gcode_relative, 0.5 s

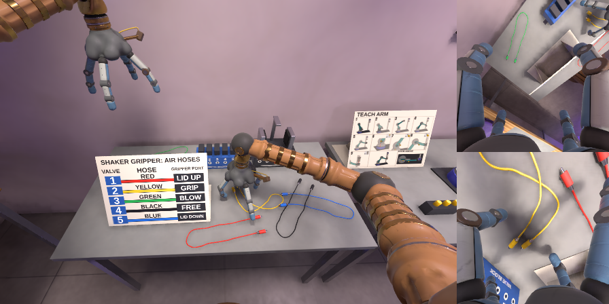R 622 -71 49, 0 0 -100, -28 96 0, 127, tips 0 -78 179, 146 0 157, 0 68 179, -145 0 158. L 765 336 476, 0 0 -100, 0 -100 0, 195, tips 0 110 179, 110 0 179, 0 -110 179, -110 0 179. Base. Camera 120 -2 782, 72 -3 -70, -4 -100 0

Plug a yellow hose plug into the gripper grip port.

T1 G91 G1 X5.8 Y8.1 Z-6.1 A-0.1 B0.1 C0.5 S86.6
T1 M100 (thumb) 0.0 17.0 0.0
T1 M100 (middle) 0.0 -18.4 -0.9
